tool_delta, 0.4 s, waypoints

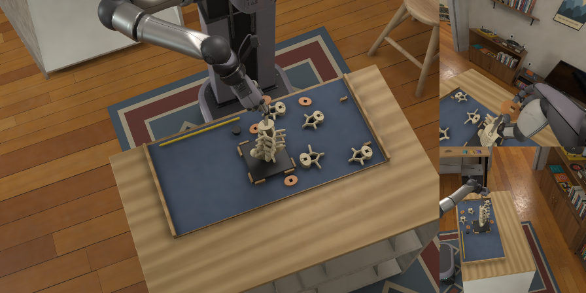R 16 1317 749, 38 90 20, 34 7 -94, 15, tips 15 20 91, 14 58 92, 5 38 53, -9 36 47. Base. Camera 2475, -7 90 43, 100 7 0

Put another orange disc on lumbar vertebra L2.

R507496507504498502485t500508496i501492497m500500500r500500500 B500500500
